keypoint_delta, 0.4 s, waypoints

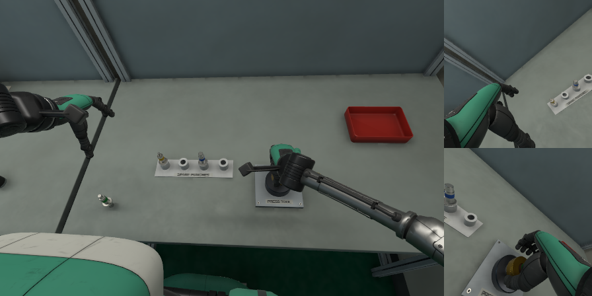R 108 647 329, 0 100 -1, 5 1 100, 59, tips 18 8 125, 21 81 125, 4 83 125, -13 83 122, -27 85 109. L -321 443 341, 0 100 0, -10 0 -99, 96, tips 15 12 123, 24 -105 124, 6 -106 125, -10 -40 66, -22 -39 60. Camera 725, -6 84 54, 100 7 0

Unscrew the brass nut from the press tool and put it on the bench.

R543500502499500508498499497t496505500i500501500m500500500r500499499l500500500 L503499499499501501499501501t500500500i500500500m500500500r500500500l500500500
